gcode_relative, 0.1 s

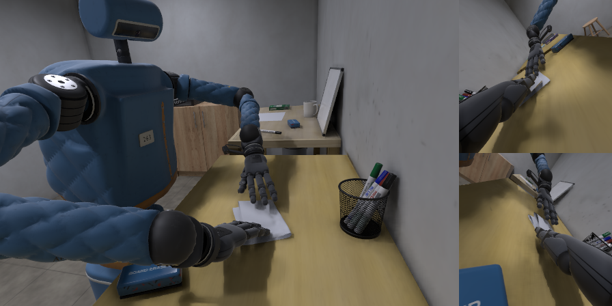R 480 -308 724, 6 16 -98, 34 92 17, 28, tips 59 103 74, 33 142 97, 6 153 101, -22 144 97. L 494 -61 738, 8 -27 -96, -30 91 -28, 29, tips 58 -103 74, 33 -143 97, 6 -153 101, -22 -144 97. Camera 615 -683 1100, -27 91 -32, 96 26 -9

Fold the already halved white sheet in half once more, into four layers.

T1 G91 G1 X0.0 Y0.0 Z0.0 A0.0 B0.0 C0.0 S24.7
T2 G91 G1 X-12.6 Y1.4 Z-0.5 A0.1 B-0.2 C2.4 S28.5
